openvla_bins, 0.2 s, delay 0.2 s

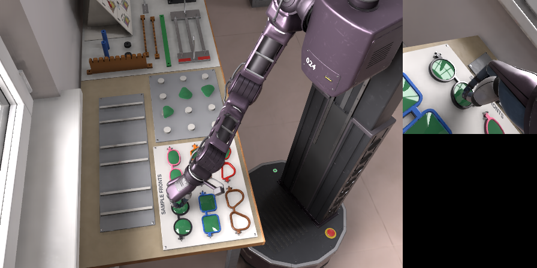R -63 209 1199, -2 59 80, -92 31 -26, 0, tips 12 34 103, 14 42 103, 6 38 53, -8 36 47, -18 35 43. Base. Camera 1119, 1 -58 -82

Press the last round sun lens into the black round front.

127 125 123 128 128 128 0 127 120 130 126 137 131 128 127 132 128 126 132 128 126 131 128 128 128
